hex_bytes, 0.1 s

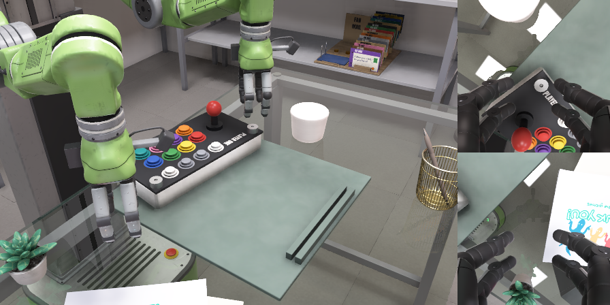R -170 436 493, 0 100 -1, 24 -1 -97, 48, tips 18 -32 147, 18 32 147, -18 32 147, -18 -32 146. L 44 436 855, -1 100 0, 10 0 -99, 49, tips 18 32 147, 18 -32 147, -18 -32 147, -18 32 147. Base. Camera 551, -1 55 84, 100 2 0

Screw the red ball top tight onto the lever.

7FD7FC7FD8008008009F38008008008008008008008008008008008008068057FF8008008009D6800800800800800800800800800800800800800800800
